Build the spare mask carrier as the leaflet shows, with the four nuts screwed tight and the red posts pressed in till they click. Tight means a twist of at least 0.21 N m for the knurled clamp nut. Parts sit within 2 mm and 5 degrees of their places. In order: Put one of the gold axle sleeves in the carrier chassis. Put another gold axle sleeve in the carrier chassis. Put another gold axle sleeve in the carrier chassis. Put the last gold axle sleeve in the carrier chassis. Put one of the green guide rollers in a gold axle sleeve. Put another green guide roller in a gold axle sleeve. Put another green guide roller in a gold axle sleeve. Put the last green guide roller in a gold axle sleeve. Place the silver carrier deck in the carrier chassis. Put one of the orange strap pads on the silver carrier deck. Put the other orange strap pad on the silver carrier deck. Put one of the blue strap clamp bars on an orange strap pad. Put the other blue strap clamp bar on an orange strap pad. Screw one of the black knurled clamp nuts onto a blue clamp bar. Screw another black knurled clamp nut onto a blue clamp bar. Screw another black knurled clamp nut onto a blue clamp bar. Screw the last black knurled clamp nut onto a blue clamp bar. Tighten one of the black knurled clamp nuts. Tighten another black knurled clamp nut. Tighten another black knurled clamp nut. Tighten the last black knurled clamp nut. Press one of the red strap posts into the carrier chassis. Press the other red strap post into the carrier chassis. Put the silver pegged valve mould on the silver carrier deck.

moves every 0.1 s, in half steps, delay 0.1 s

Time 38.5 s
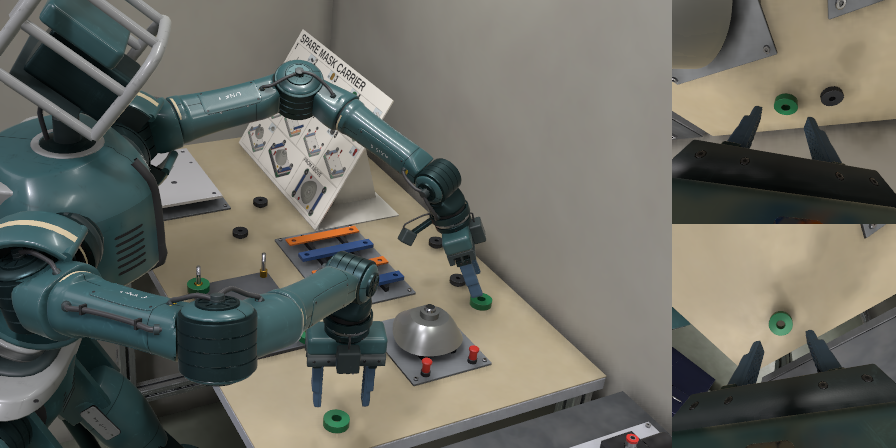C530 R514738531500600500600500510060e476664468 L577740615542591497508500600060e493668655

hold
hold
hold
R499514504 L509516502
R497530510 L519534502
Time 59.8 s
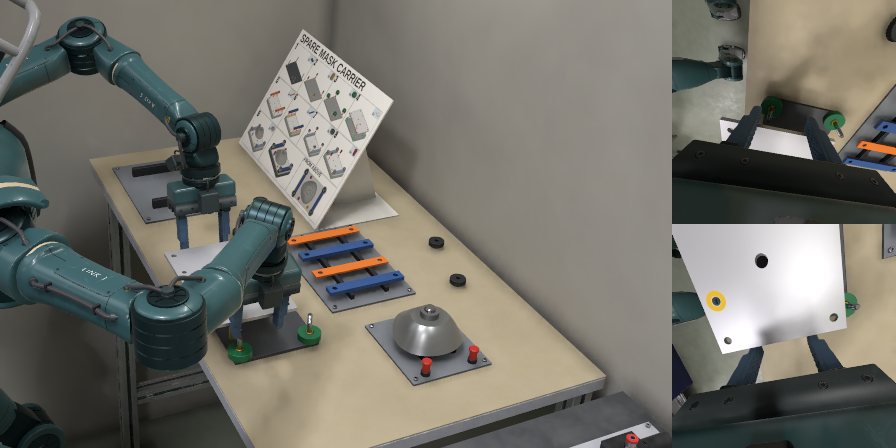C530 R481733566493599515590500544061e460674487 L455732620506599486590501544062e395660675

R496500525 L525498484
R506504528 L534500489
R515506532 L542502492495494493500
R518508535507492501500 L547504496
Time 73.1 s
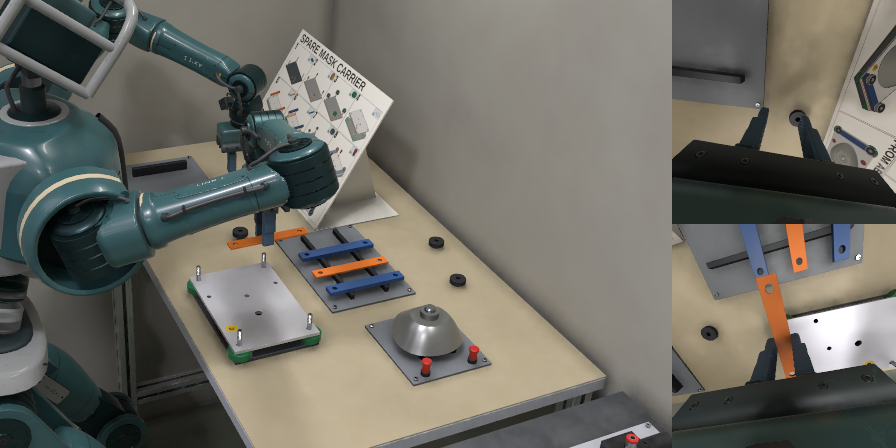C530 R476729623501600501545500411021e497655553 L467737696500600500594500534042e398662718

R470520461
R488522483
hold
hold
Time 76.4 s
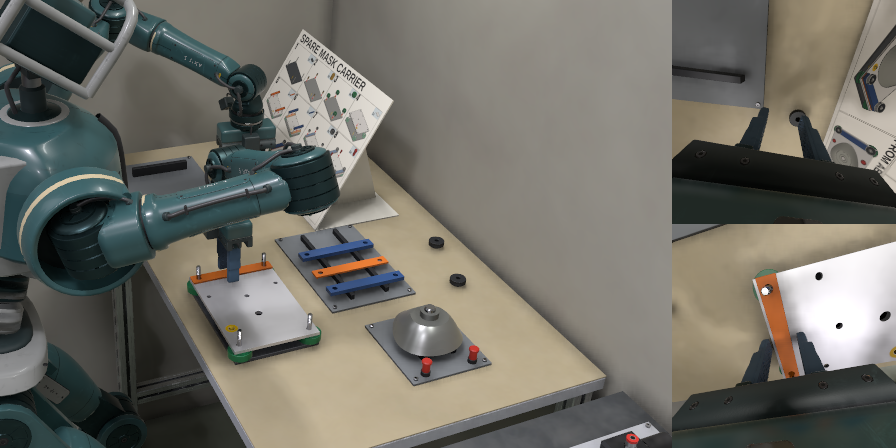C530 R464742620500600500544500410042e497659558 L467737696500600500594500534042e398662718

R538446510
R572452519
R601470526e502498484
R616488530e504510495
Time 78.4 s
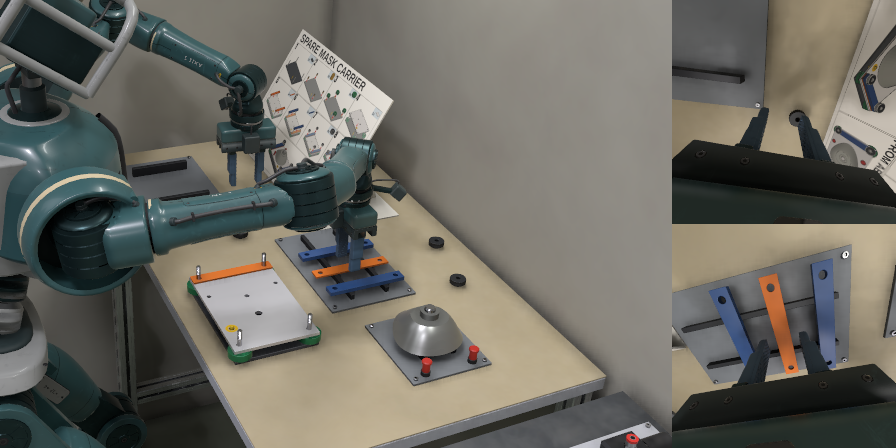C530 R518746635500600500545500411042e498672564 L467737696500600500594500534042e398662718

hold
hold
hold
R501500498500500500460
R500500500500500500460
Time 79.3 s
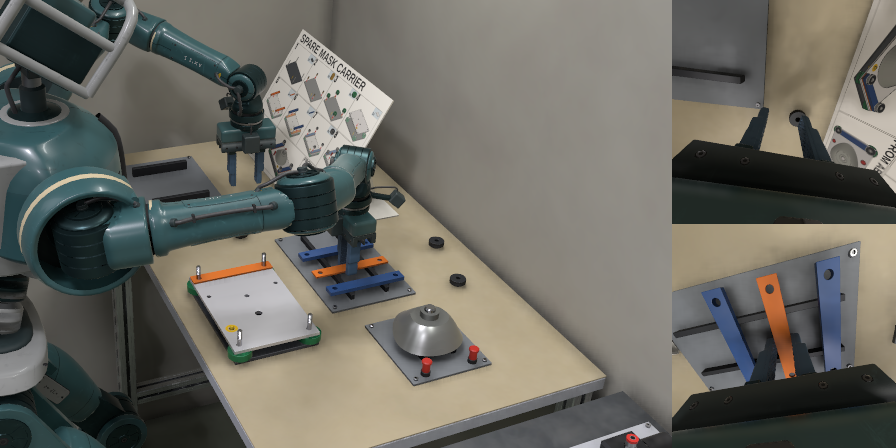C530 R518748635500600500545500411021e499673564 L467737696500600500594500534042e398662718

R500488497 L510500490500486500500
R496468492 L525500474500462500500
R488458467 L545498449500440500500
R473462431 L565498427500428500500
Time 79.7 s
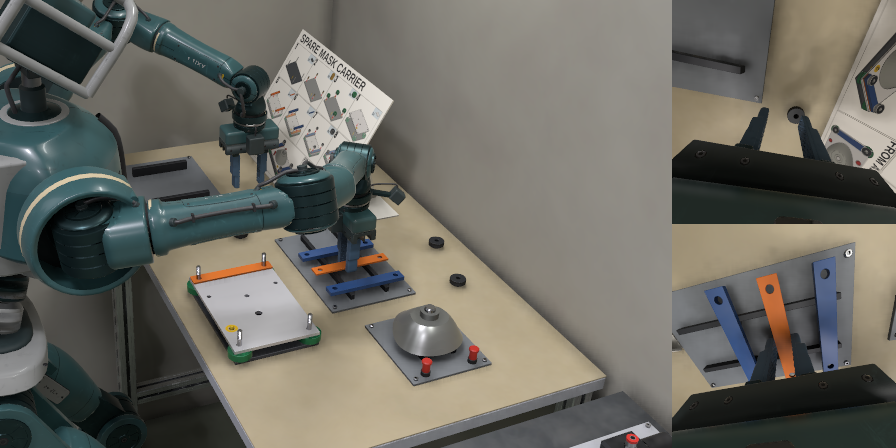C530 R517743634501600500545500411021e499669560 L471737693500600500586500551042e405661716

R462470403 L580498415501422498500e593486443
R457474393 L585498409501418498500e594486432
R455476388 L583496410501416498500e591492424
R455478388 L583496410501416498500
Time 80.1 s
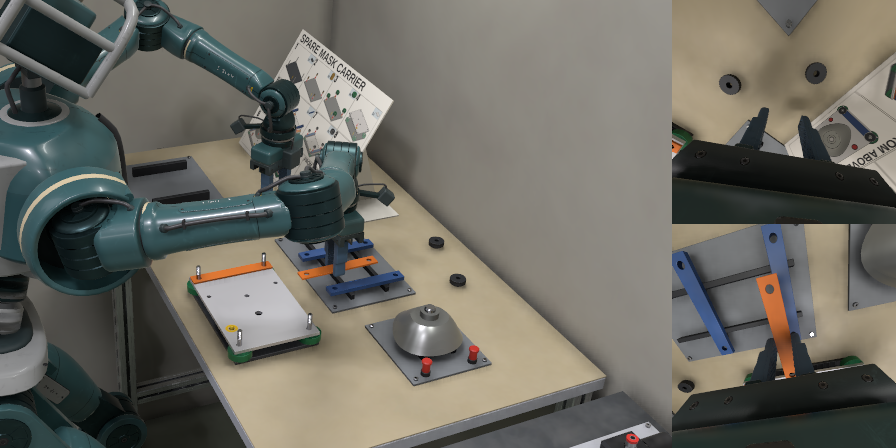C530 R509736613501600501545500411021e499663536 L488737674499600500543500590042e425659701

R455480388e474486388 L583496410500418497500
R454478387e465490386 L582498409500418497500
R456478391499500504500e457498387 L569498425501424498500
R457480393e450514389 L553498442501432498500
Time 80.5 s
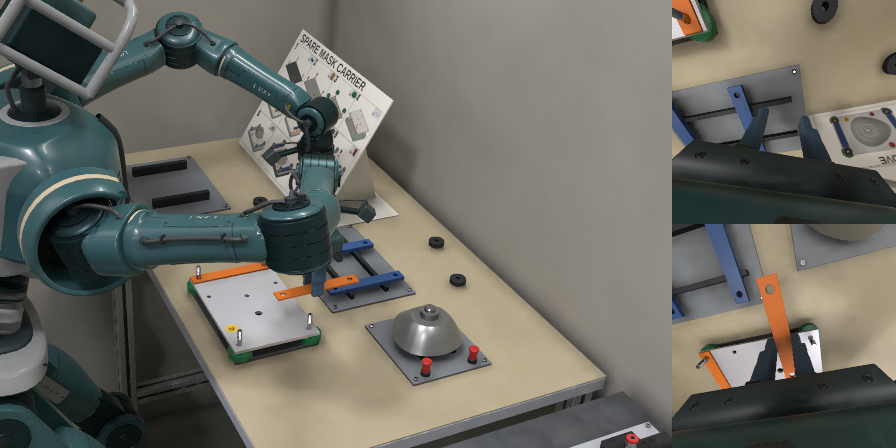C530 R499731586501600501545501411021e492661512 L507736652499600501477499597042e441661682

R464492413e454518413 L532500466500452497500
R478510444e469516445 L514500488498476499500
R488518473e487514477
hold
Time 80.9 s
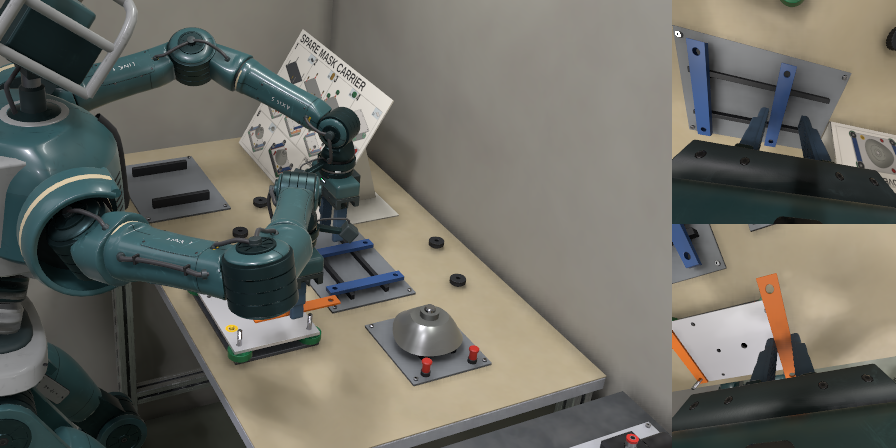C530 R494731573500600501545501411021e485665498 L511736648499600500455500589042e444663676

R500504497 L500500500
hold
hold
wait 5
R482502506 L503520492501502498500
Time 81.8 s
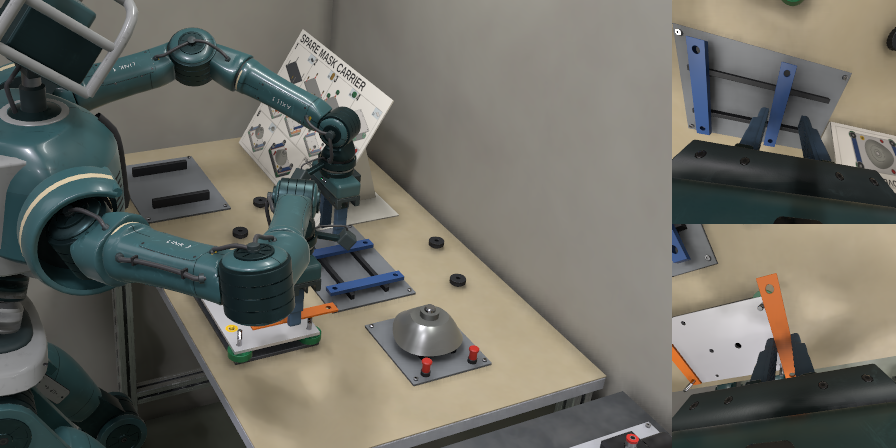C530 R494732573500600500545501411021e485665498 L511736648499600500455500590042e444663676

R467506512 L507540488501504498500
R466508514 L506546489
R473508512 L505538497
R485510506 L501524498
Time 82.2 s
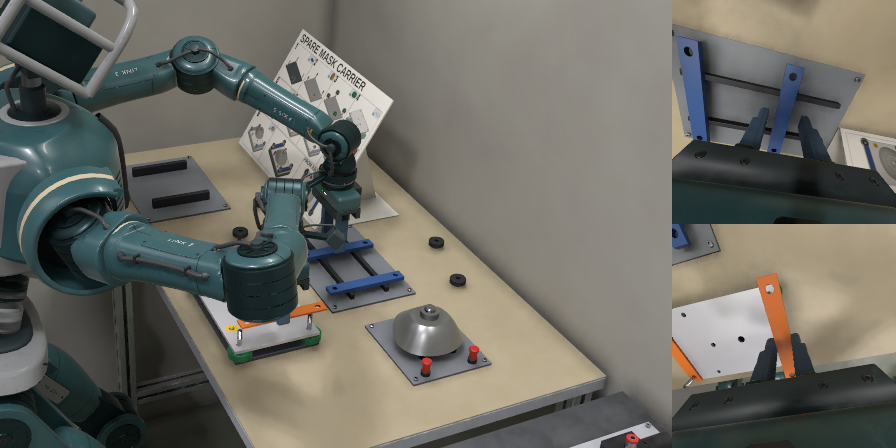C530 R488733575500600500545500411021e486665501 L512744646500600500457500590042e446668674

R496514502
R500514500
R500514500
R500514500
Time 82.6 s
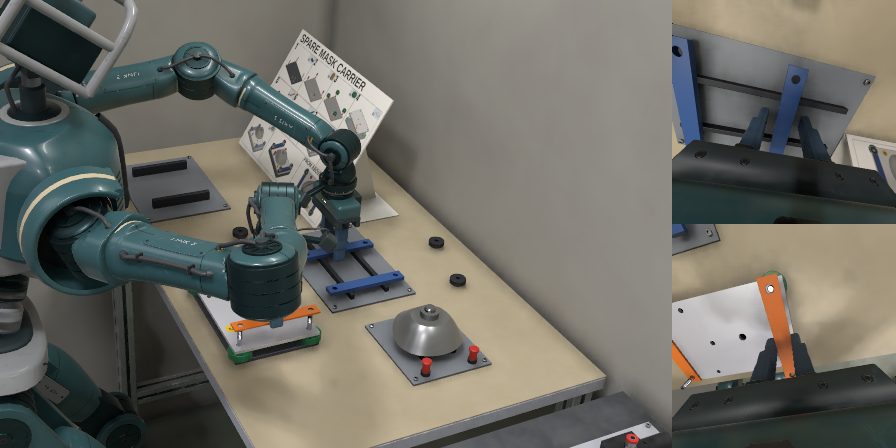C530 R487736575499600501545501411021e487666501 L512746646500600500457500590042e446668674

R500514500
R500514500
R500516500
R500518500
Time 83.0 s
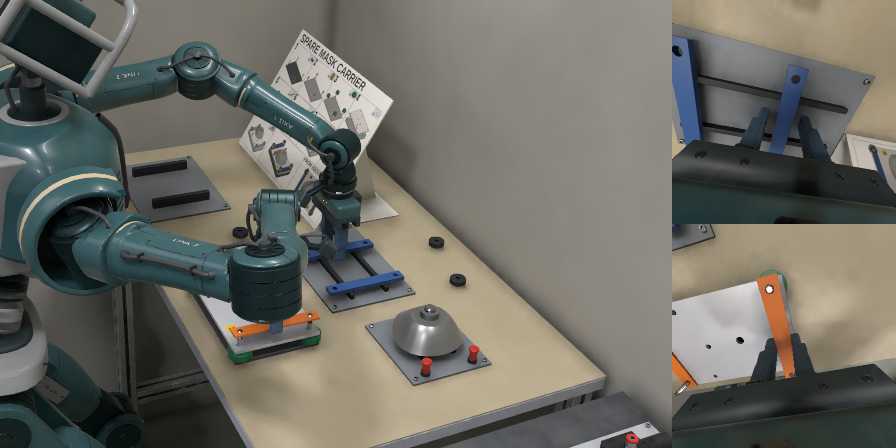C530 R486739575499600501545501411021e488667502 L512746646500600500457500590042e446668674

R502518501
R500518500
R501518498
R501512498
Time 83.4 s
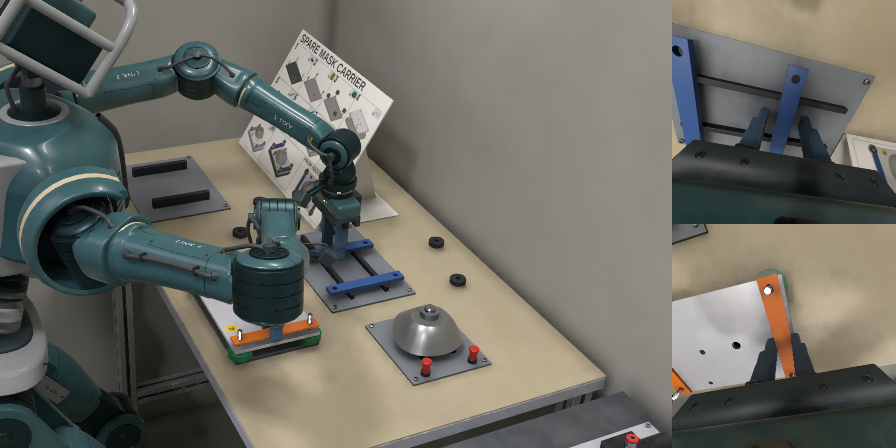C530 R486743575499600501545501411021e488668502 L512746646500600500457500590042e446668674

R500504500
hold
hold
R500504500500500500521 L500502500500500500460
L500500500500500500460
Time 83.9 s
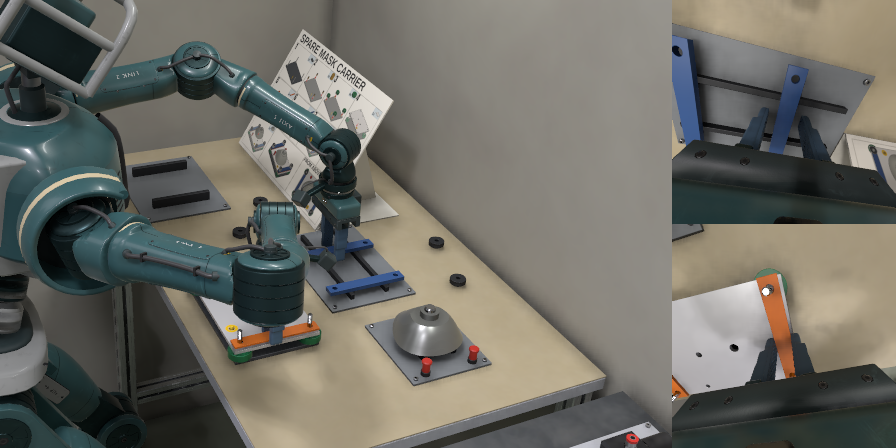C530 R487743575500600500545501411024e488668502 L512746646500600500457500590038e446668674

L500500500500500500462
hold
hold
hold
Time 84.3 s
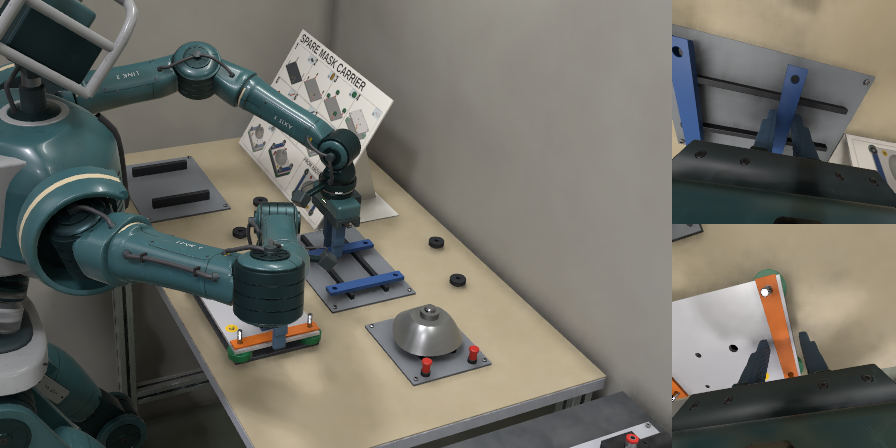C530 R487743575500600500545501411041e488668502 L512746646500600500457500590021e446668674

R499492502 L500488500
R499472502 L498468499
R509452512e499476507 L479450491
R525444533e509464527 L446442478
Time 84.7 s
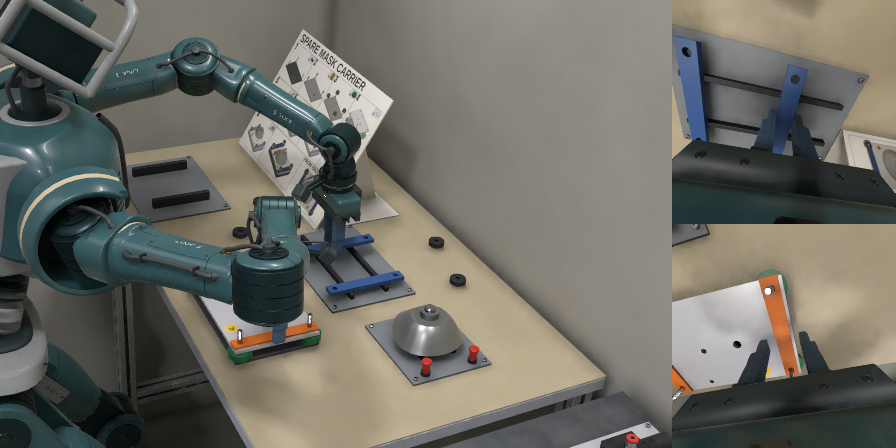C530 R487738576500600501545501411042e488666502 L511740645500600500457500590021e444664675

R544456557 L419448467
R560478575 L403462459
R570494586 L395470453499498502500
R572500590501500498500 L392472453e461440517
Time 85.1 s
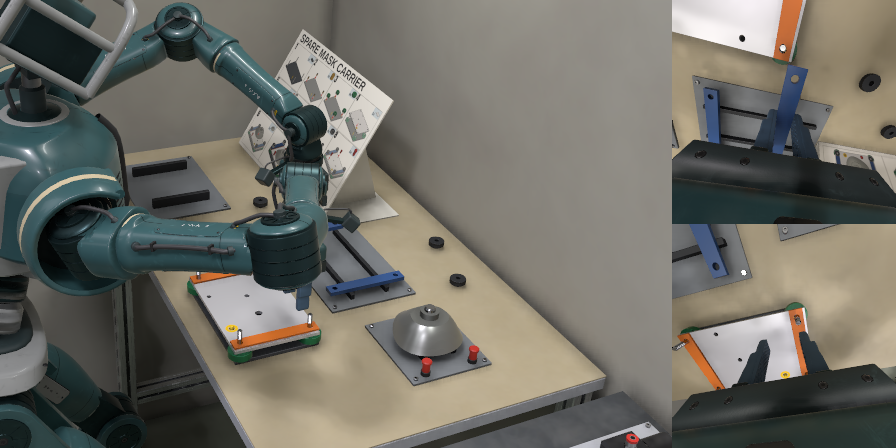C530 R499732591499600500545500411042e494661518 L491731637501600501457500590021e436650682

R572500590 L393474454e463444509
R575500589 L393480454e466452504
R572500587 L416498464e480470500
R568500584500500497500 L452522480499498502500
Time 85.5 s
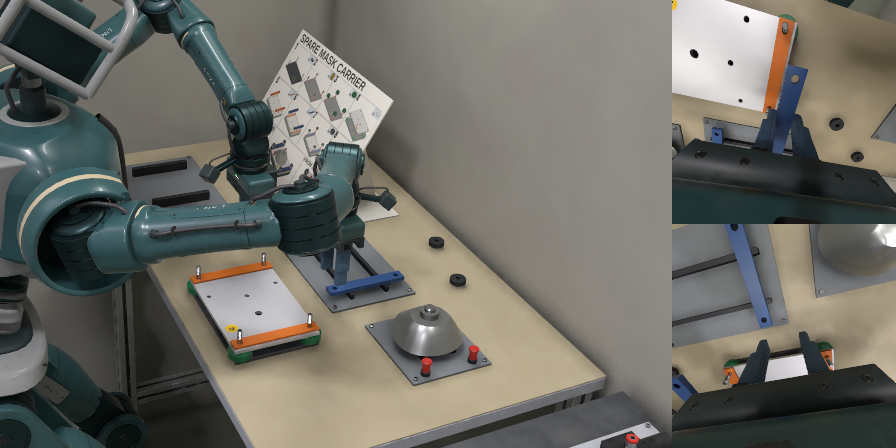C530 R515732611499600500545500411042e499662538 L469727628501600501456500590021e429640683

R556508567 L482530491
R536522541
R518522519 L498504499
R506512505
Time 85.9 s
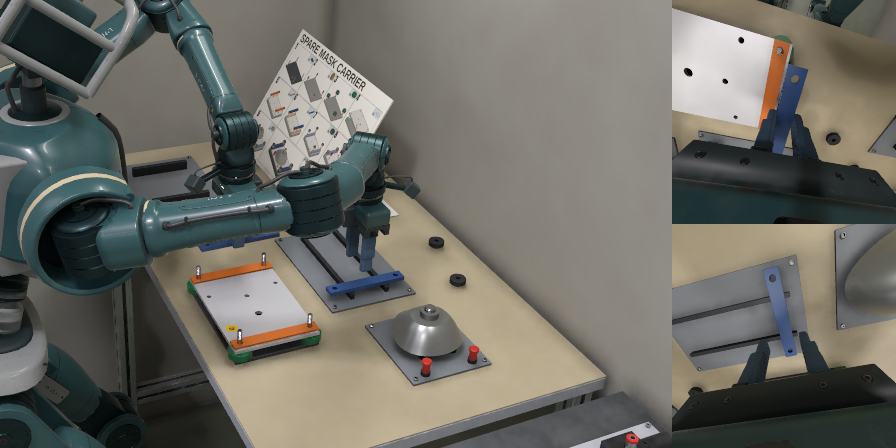C530 R523736621500600500545500411042e500666551 L467731627500600500456500590021e430641683

R503504500
hold
hold
R500500500
hold
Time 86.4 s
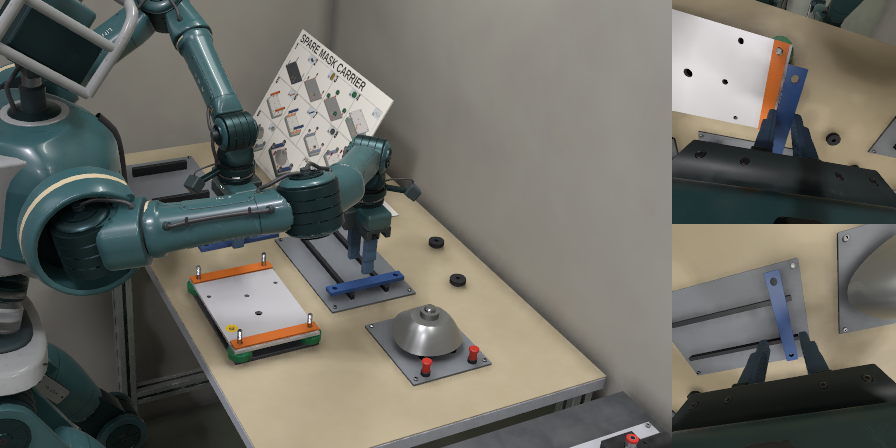C530 R523736621500600500545500411042e500666551 L467731627500600500456500590021e430641683

R503514500
R506538499500502500500
R506554499
R503554500
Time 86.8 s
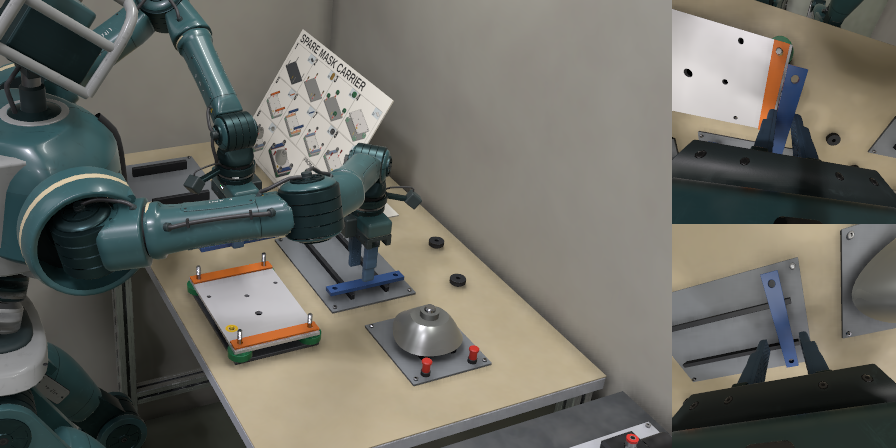C530 R524743621500600500544500410042e500669551 L467731627500600500456500590021e430641683

R503540500
R501518498
hold
R500500500
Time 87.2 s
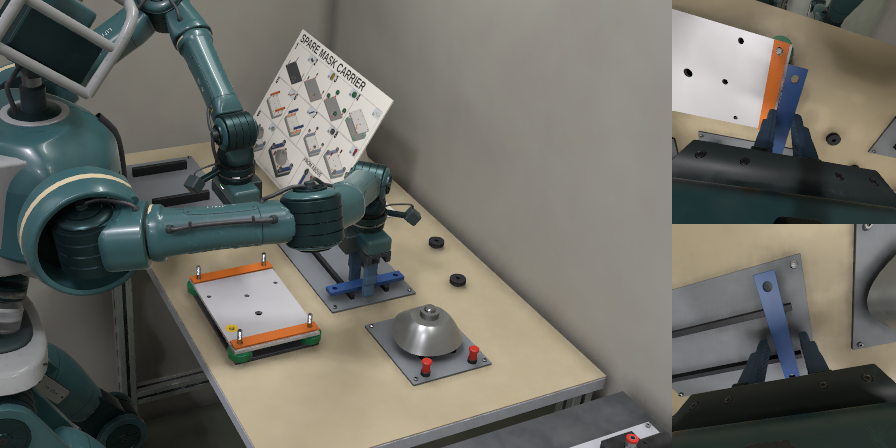C530 R524748621500600500544500410042e501672552 L467731627500600500456500590021e430641683

hold
R500500500500500500460
R500500500500500500460
R500498500500500500460
hold
R500500500
R500500500500500500462
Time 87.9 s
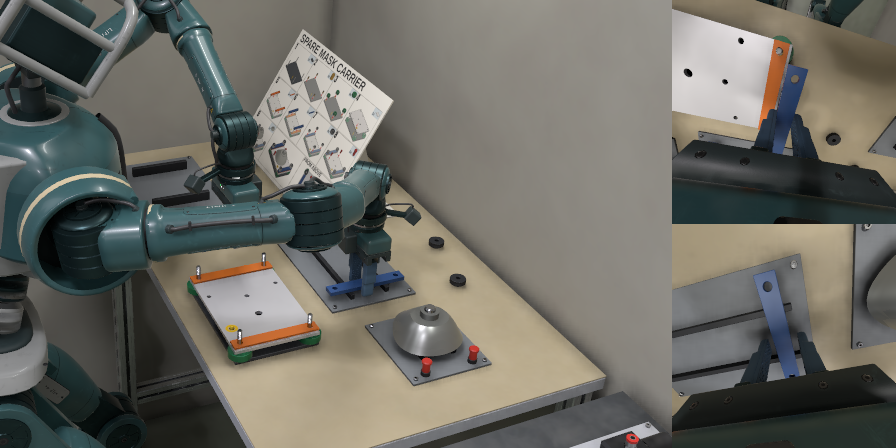C530 R524748621500600500544500410024e501672552 L467731627500600500456500590021e430641683

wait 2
R500500500
hold
R498488496
R493466489
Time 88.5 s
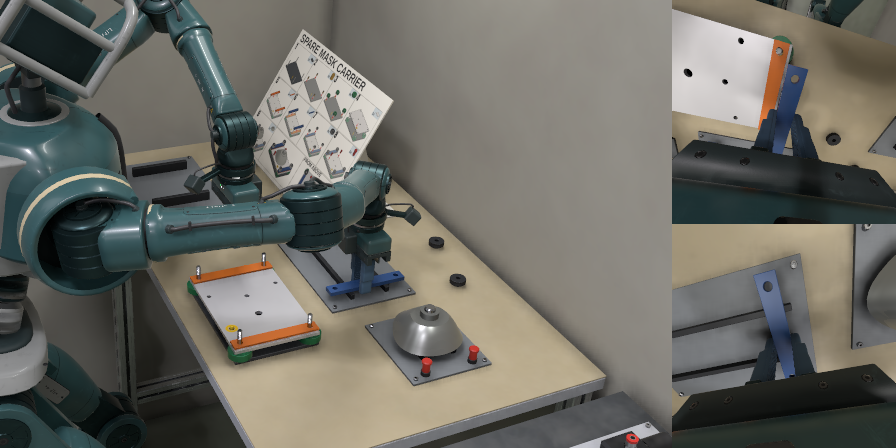C530 R524748621500600500544500410021e501672552 L467731627500600500456500590021e430641683

R479454468
R458458434e495460422
R441464407
R434468397
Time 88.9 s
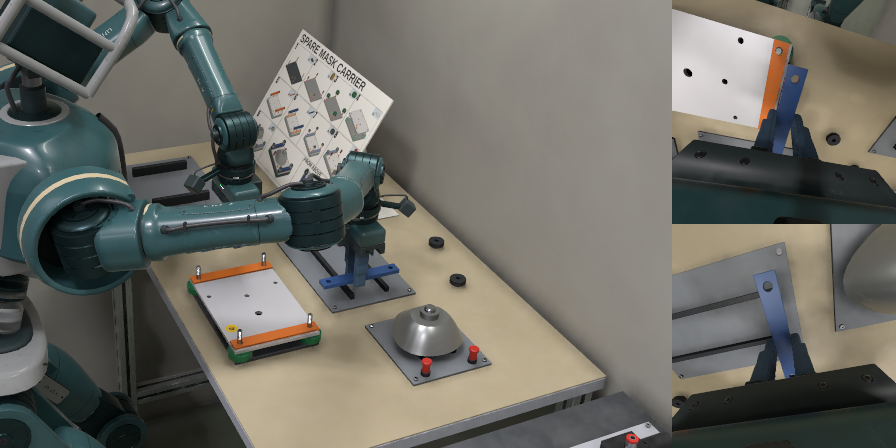C530 R518739611501600500544500410021e500664536 L467731627500600500456500590021e430640683

R432470396
R432470396
R432472396 L500498500
R435472398
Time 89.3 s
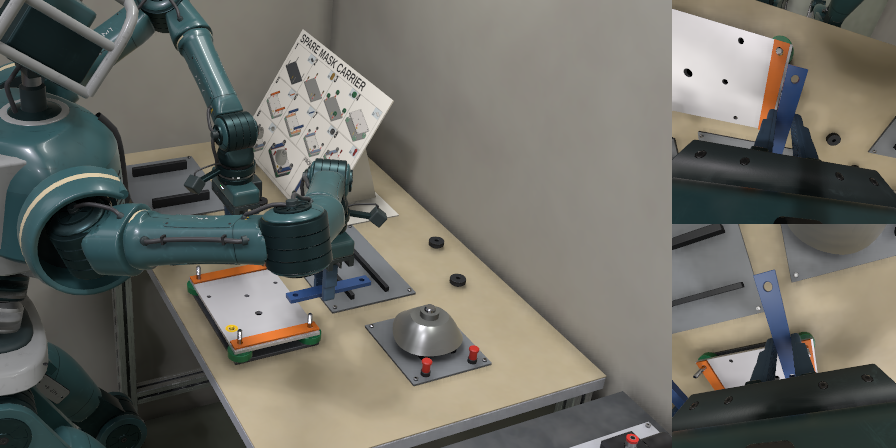C530 R504732589501600501544500410021e492662512 L467731627500600500456500590021e430640683

R446484414e451510413
R465508444e467512446
R481518472
R493510489
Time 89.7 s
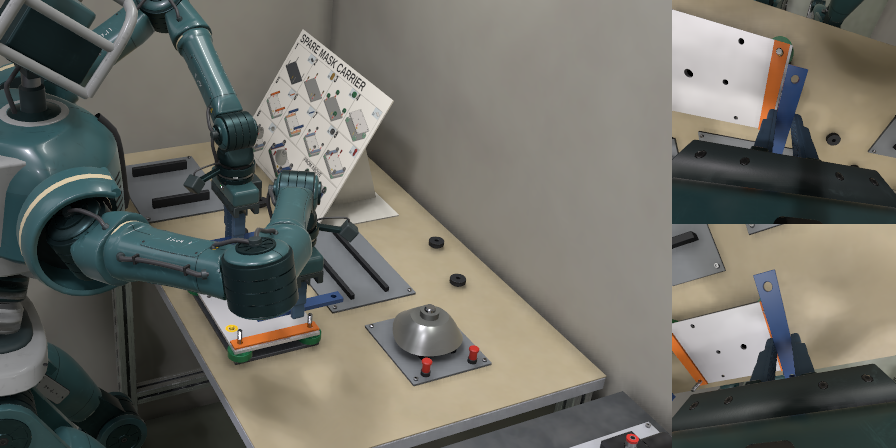C530 R494731573501600500544500410021e485665498 L467731627500600500456500590021e430641683

hold
hold
hold
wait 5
R485504509 L495502481500502500500
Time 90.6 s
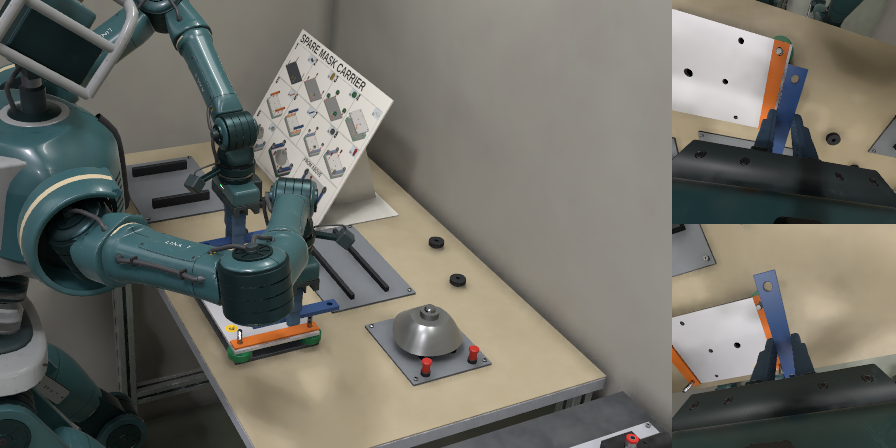C530 R493731572501600500544500410021e485665498 L467731627500600500456500590021e430641683

R470508515500498500500 L490506461
R468508515 L487506459500502500500
R476508511 L491506470500502500500
R487510507 L495508483
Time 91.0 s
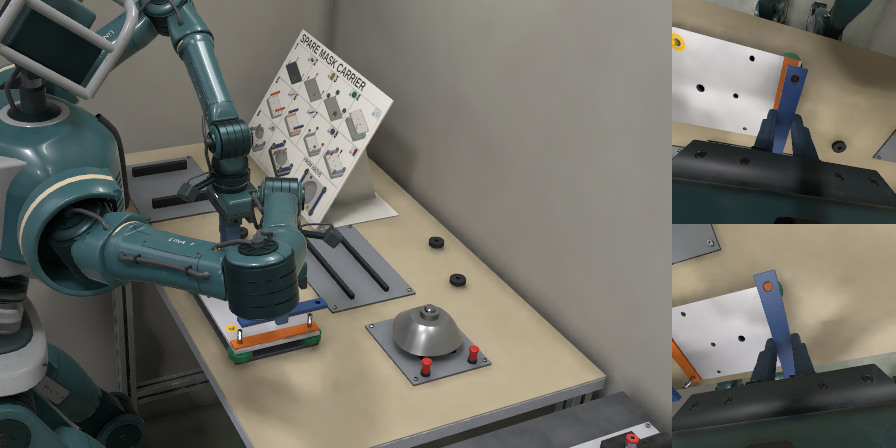C530 R488733575501600500545500411021e486664501 L465732620500600500457500590021e433640678

R496514502 L499512494
R500514500 L500514500
R502514501 L500514500
R502514501 L500514500
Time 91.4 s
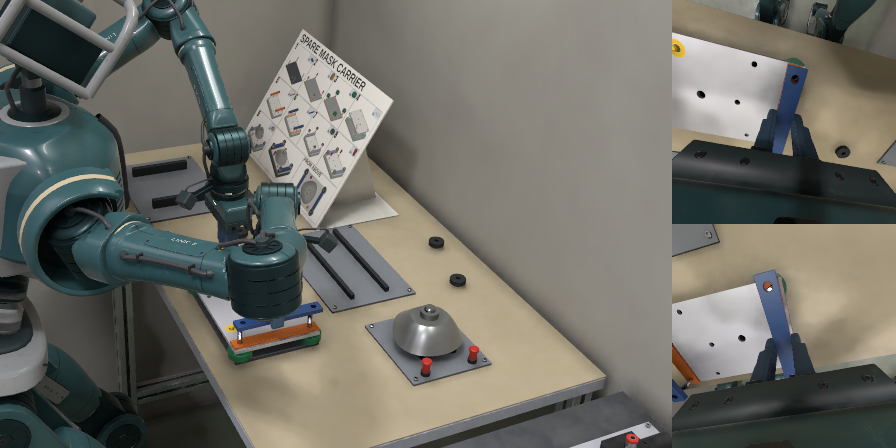C530 R487736575500600500545500411021e487665501 L465735619500600500457500590021e434642677

R500514500 L500514500
R500514500 L500514500
R500520500 L502514501
R500528500 L502518501
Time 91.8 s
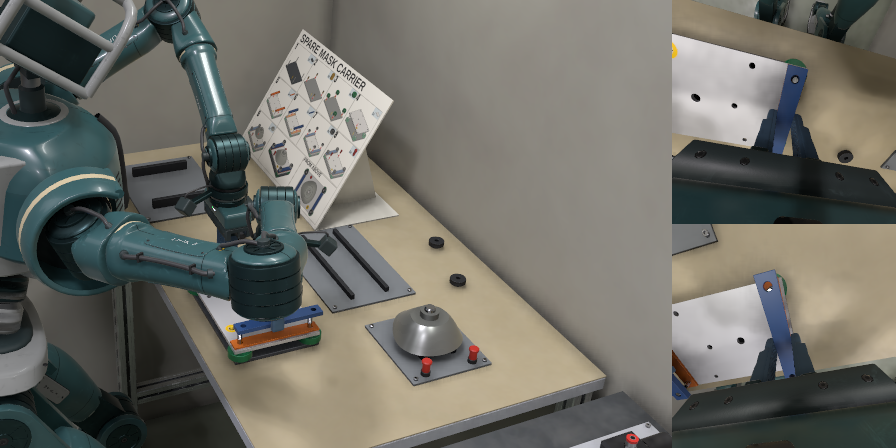C530 R487737576501600500545500411022e488666502 L464738619500600500457500590021e435643676

R500534500 L502520501
R498532499 L500516500
R500526497 L500512500
L503508500
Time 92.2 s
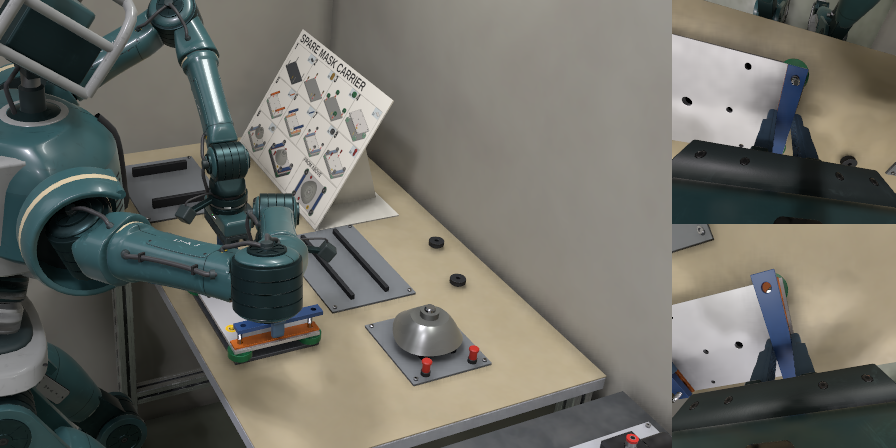C530 R487740576501600501545500411022e488667502 L464742619500600500457500590021e437645675

L503504500
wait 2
R500510497
R500502497
hold
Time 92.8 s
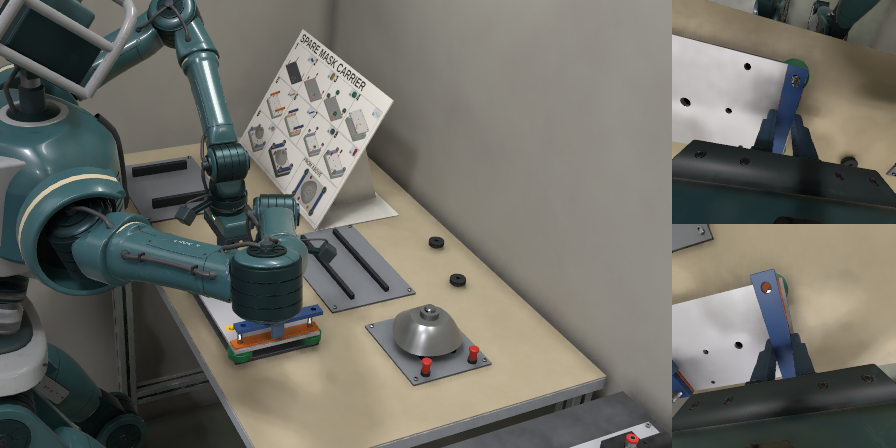C530 R487740576501600501545500411021e488667502 L464742619500600500457500590021e437645675

R501502496
hold
hold
R500502503
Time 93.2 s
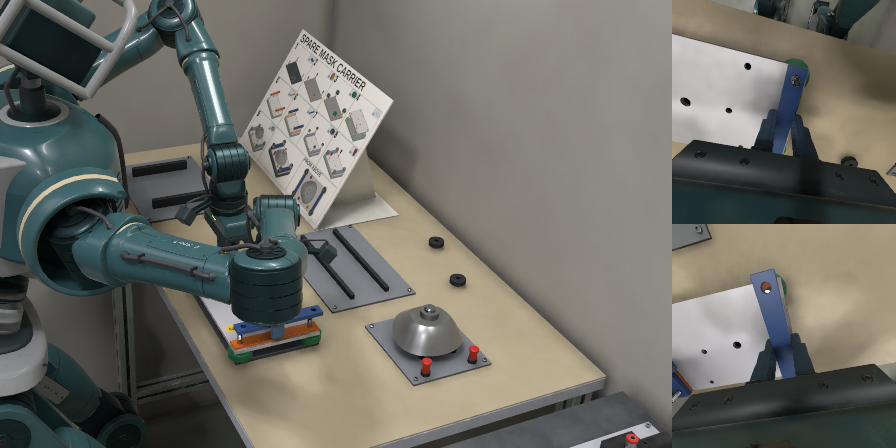C530 R487740575501600501545500411021e488667502 L464742619500600500457500590021e437645675

R498502506
R498504506
hold
R501504498
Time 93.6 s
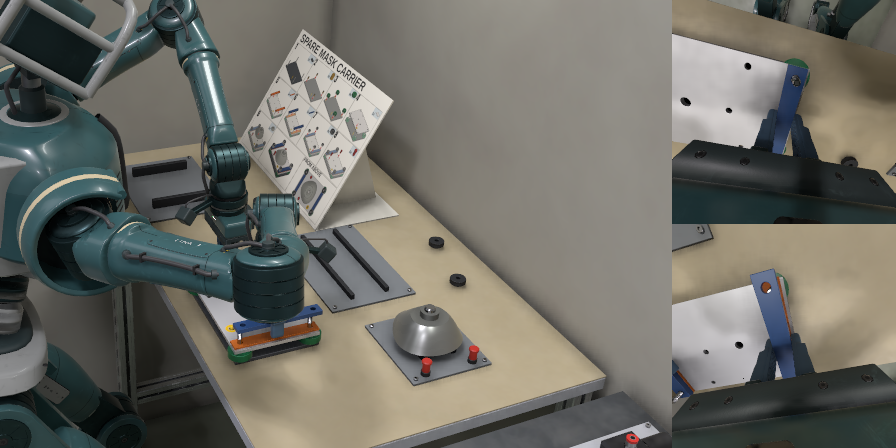C530 R487740576501600500545500410021e488667503 L465742619500600500457500590021e437645675

hold
R501508496e498494499
R502512497e500494500
R502514497e503506502
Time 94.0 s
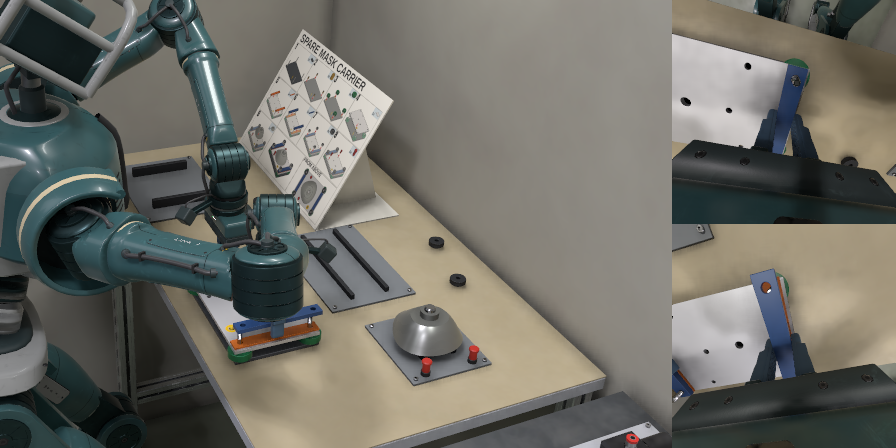C530 R487740576501600501545500411021e488666502 L465742619500600500457500590021e437645675

R502518497e503508502
hold
hold
hold
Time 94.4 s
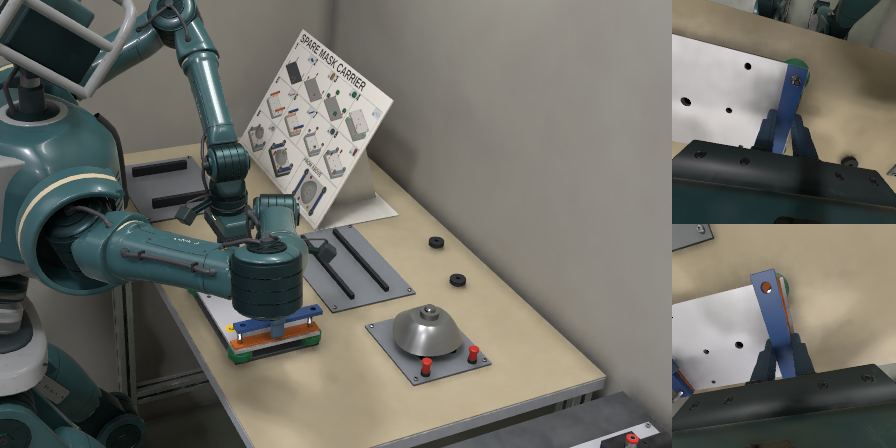C530 R487740576501600501545500411021e488666503 L465742619500600500457500590021e437645675

R501510498
R501504498
R501502496
R502502494
hold
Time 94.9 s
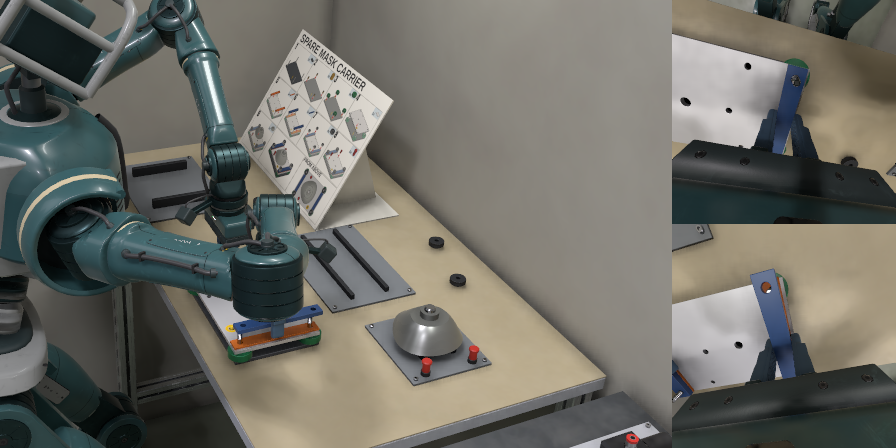C530 R487740576501600501545500411021e488667502 L465742619500600500457500590021e437645675

hold
R500502503
R497504508
hold
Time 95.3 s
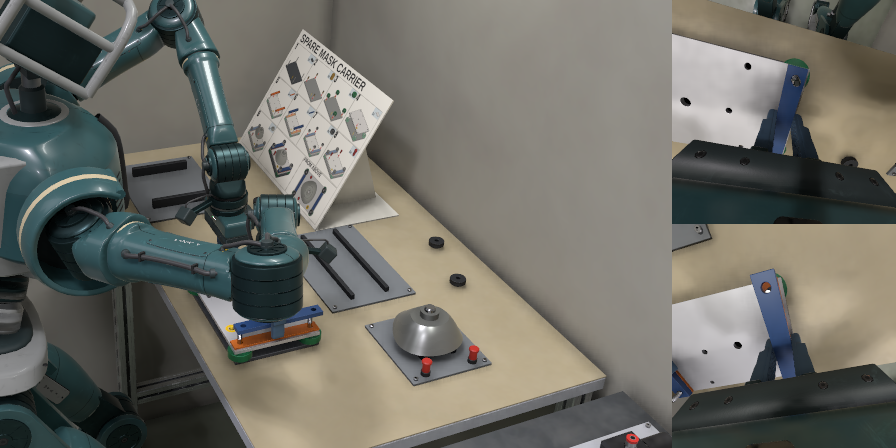C530 R487740576501600500544500410021e488666503 L465742619500600500457500590021e437645675

hold
R501504498
R502504497
R504504498
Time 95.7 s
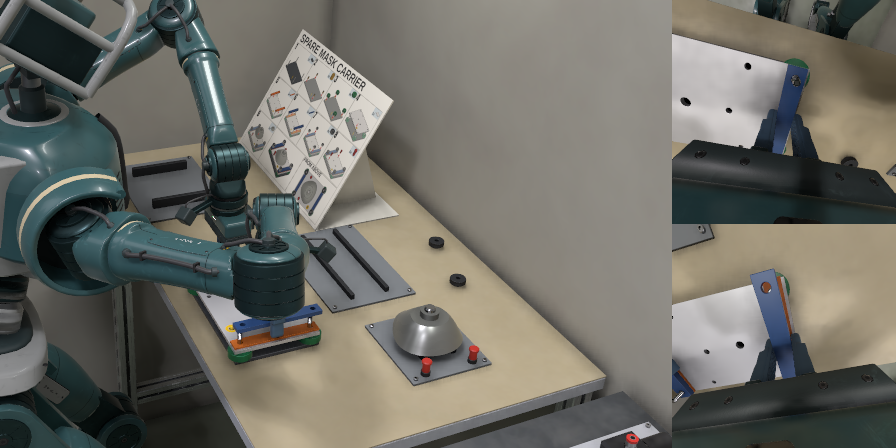C530 R487740576501600500545500411021e488666503 L465742619500600500457500590021e437645675

R506504499
R506504499
hold
R497504498
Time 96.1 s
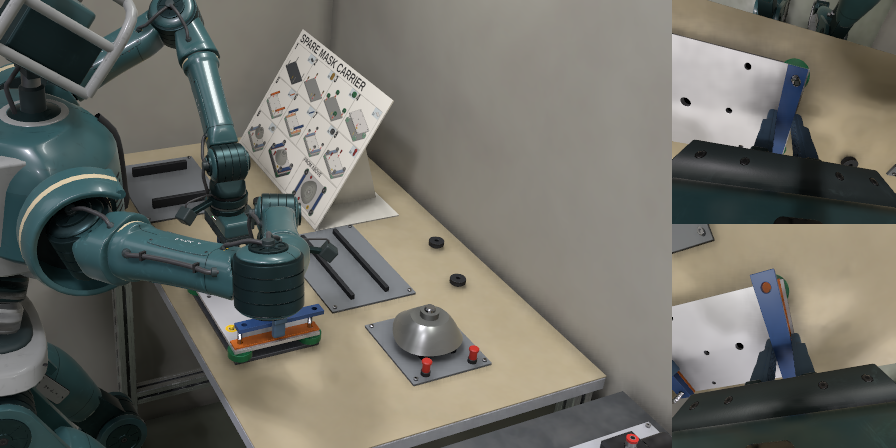C530 R488740576501600500545500411021e488666503 L465742619500600500457500590021e437645675

R492504494
hold
R497506498
R502506501
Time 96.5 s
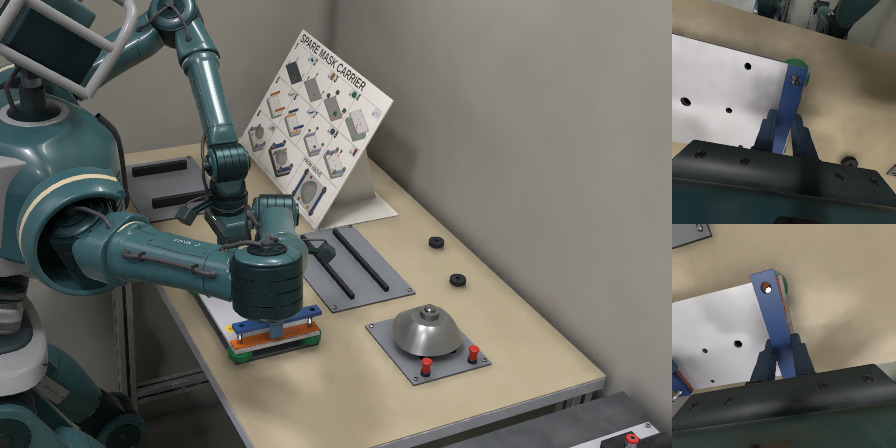C530 R487740576501600500545500411021e488667502 L465742619500600500457500590021e437645675

R503506502
R504508501
R503512500
R503516500
R503518500
hold
R503520500
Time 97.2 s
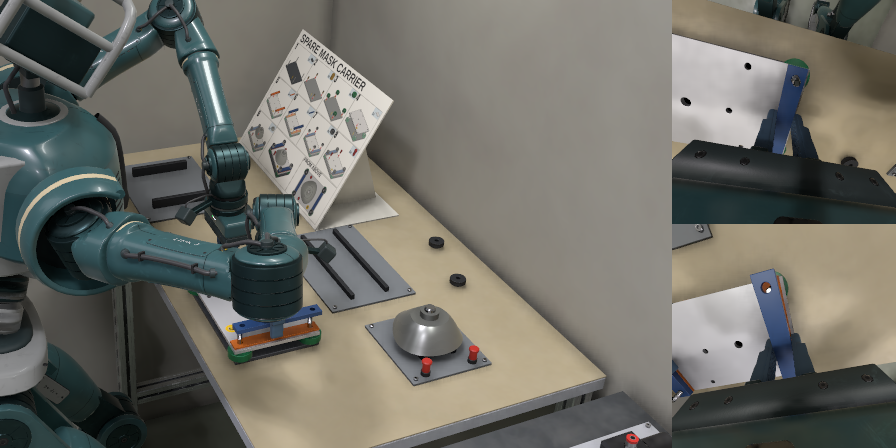C530 R487740576501600500545500411021e488667502 L464742619500600500457500590021e437645675

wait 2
R503510500
R501504498
R502502497
R504502495
R504502495
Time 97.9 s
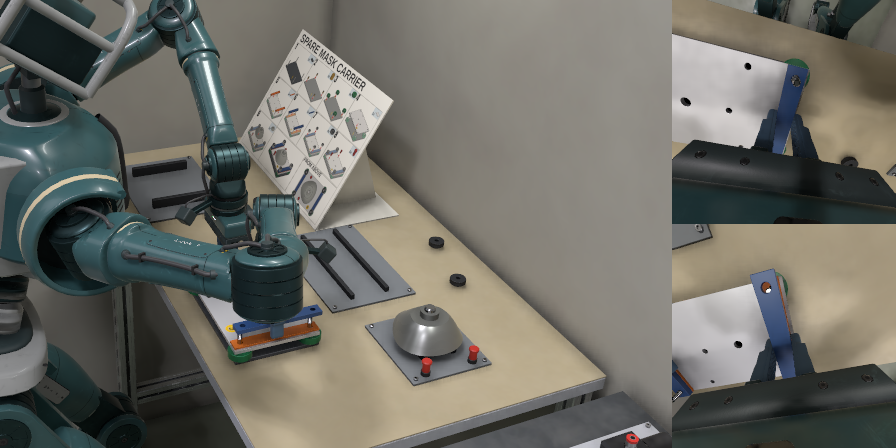C530 R487740575501600500545500411021e488667502 L465742619500600500457500590021e437645675

R501502498
R499502504
R495502509
R495504509
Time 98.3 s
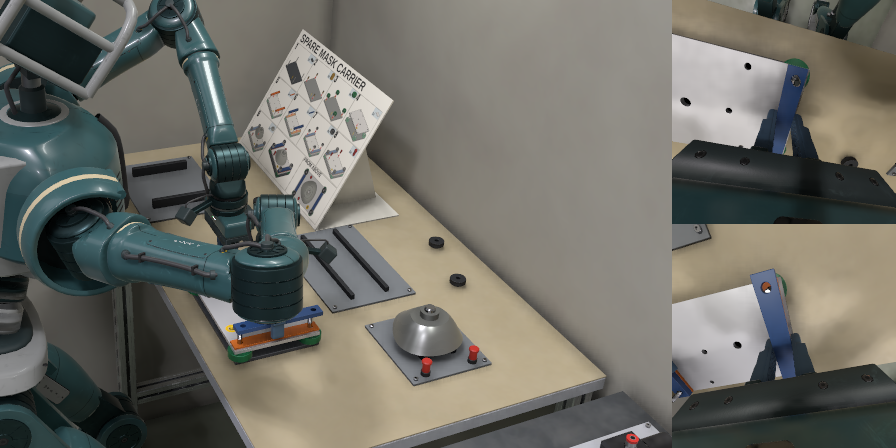C530 R487740576501600500544500410021e488667503 L465742619500600500457500590021e437645675

hold
R501504498
R504504495
R505504497
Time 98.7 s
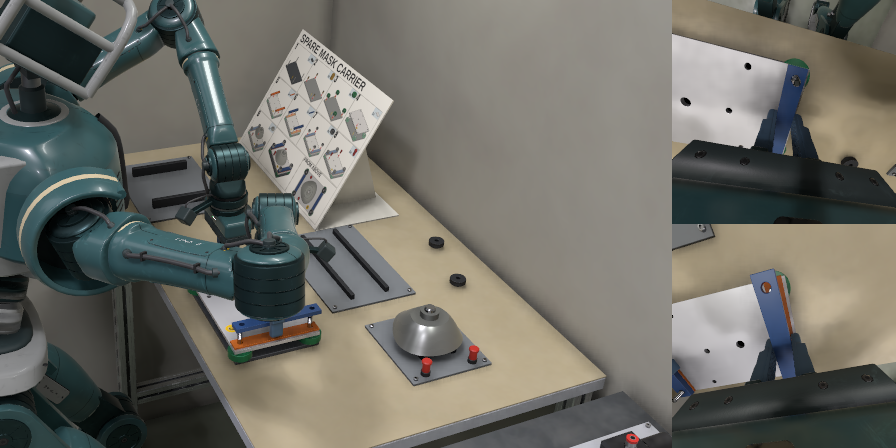C530 R487740576501600500545500411021e488667503 L465742619500600500457500590021e437645675

R508504499
hold
hold
R495504496
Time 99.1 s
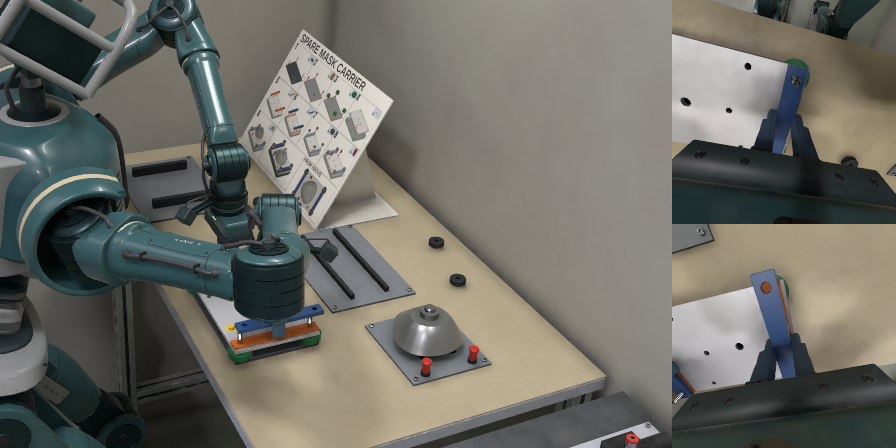C530 R488740576501600500545500411021e488667503 L465742619500600500457500590021e437645675

R489504494
hold
hold
R503506500
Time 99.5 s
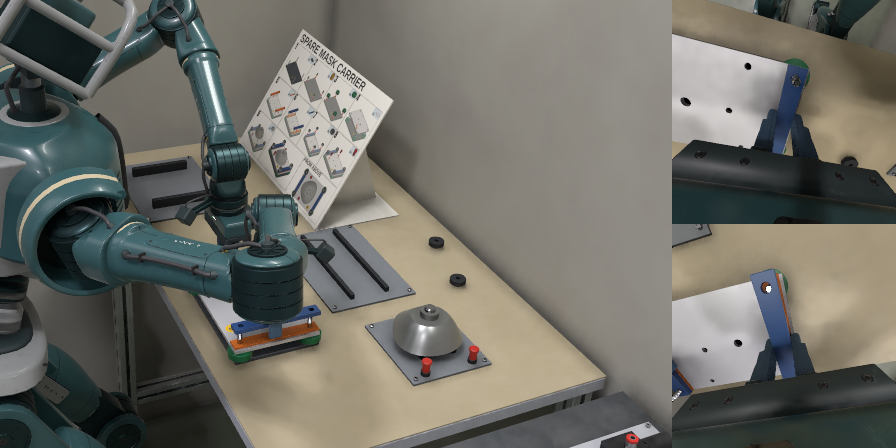C530 R486740576501600500545500411021e488667502 L465742619500600500457500590021e437645675

R506506502
R506508502
R504512501
R503516500
R503518500
hold
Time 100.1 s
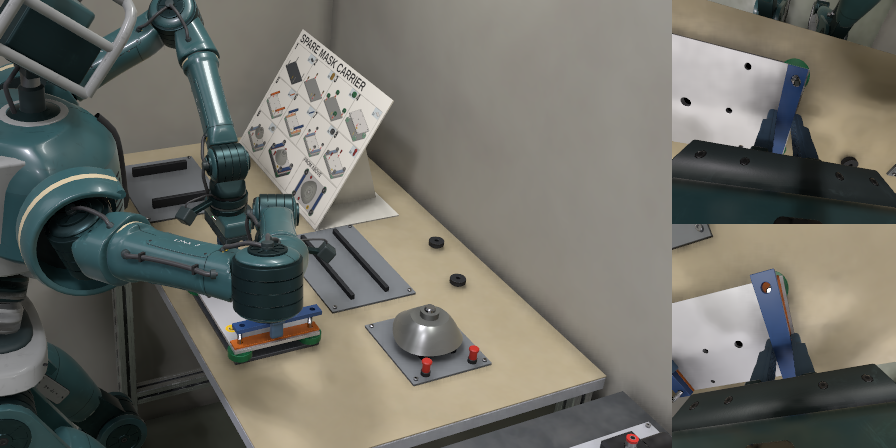C530 R487740576501600500545500411021e488667502 L465742619500600500457500590021e437645675

hold
R503510500
R501504498
R502502497
R505502494e497494498
hold
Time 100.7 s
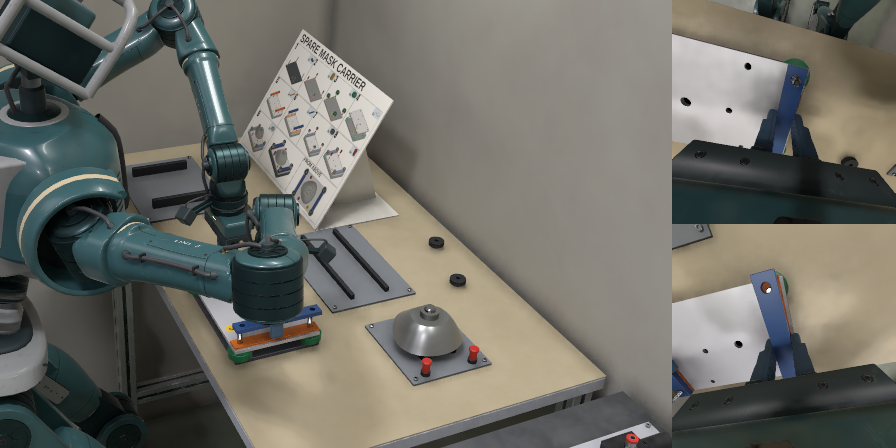C530 R487740576501600500545500411021e488667502 L465742619500600500457500590021e437645675

R501502498
R498502506
R494502511
R495502509
